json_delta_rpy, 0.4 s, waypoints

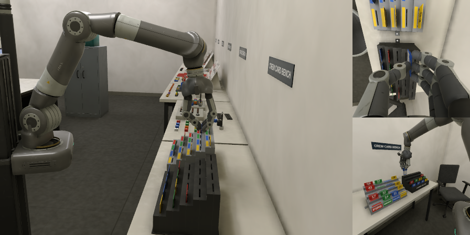R 634 -230 250, 16 -6 -99, 93 -33 17, 0, tips 0 -12 175, 30 9 177, 0 9 177, -30 9 177. Base. Camera 248 -1273 567, 26 93 -26, 97 -26 2

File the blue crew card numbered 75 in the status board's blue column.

{"arm": {"position": {"x": 82.8, "y": 138.1, "z": 22.0}, "rotation": {"roll": 0.1, "pitch": -0.1, "yaw": 0.1}, "thumb": {"thumb_x": 0.0, "thumb_y": 8.2, "thumb_z": -3.4}, "index": {"index_x": 0.0, "index_y": -3.9, "index_z": -1.6}, "middle": {"middle_x": 0.0, "middle_y": -4.7, "middle_z": -1.7}, "ring": {"ring_x": 0.0, "ring_y": -4.6, "ring_z": -1.7}}}
